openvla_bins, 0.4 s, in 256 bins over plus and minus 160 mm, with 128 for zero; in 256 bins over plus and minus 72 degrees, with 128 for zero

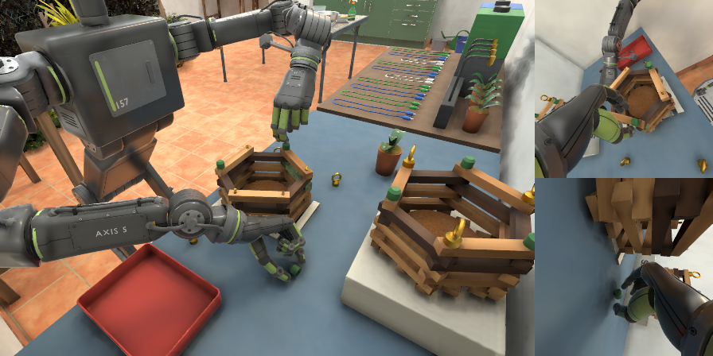R 48 167 530, 58 81 6, 63 -50 60, 19, tips 15 23 124, 15 71 125, 7 43 74, -10 40 66, -22 39 60. L 43 -106 645, 2 79 62, 40 -57 72, 33, tips 15 -23 125, 23 -71 125, 6 -71 125, -10 -40 66, -21 -39 59. Base. Camera 482, -3 -78 -62

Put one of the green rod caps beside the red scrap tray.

128 130 131 128 128 128 35 128 131 128 128 125 128 128 128 128 128 128 128 128 128 128 128 128 128 128 128 128 88 128 128 128 128 128 128 128 128 128 128 128 128 128 128 128 128 128 128
